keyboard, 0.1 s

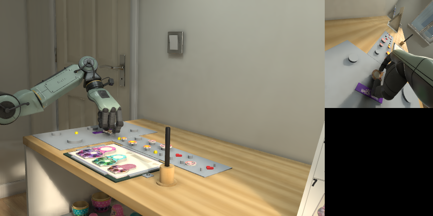R -183 327 1273, 0 100 0, 65 -1 -76, 17, tips 23 30 129, 23 80 131, 8 52 78, -14 50 70. Camera 1140, 0 18 98, 100 -3 0

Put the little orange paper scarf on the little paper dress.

> r2 x15 middle 0 1 -1
